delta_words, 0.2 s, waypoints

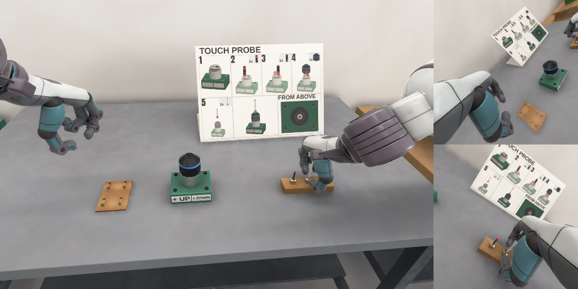R 245 464 500, 0 100 5, -9 -5 99, 13, tips 24 35 133, 26 82 135, 8 54 93. L -288 328 460, 0 100 0, -34 0 -94, 13, tips 24 -35 133, 26 -82 136, 9 -55 93. Camera 1343, 1 58 81, 100 -1 0

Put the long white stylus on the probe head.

R left 1 down 8 away 1 tipaway 0 open 1t500500500i500499500m500500500 L right 0 tipaway 0t500501500m499500500
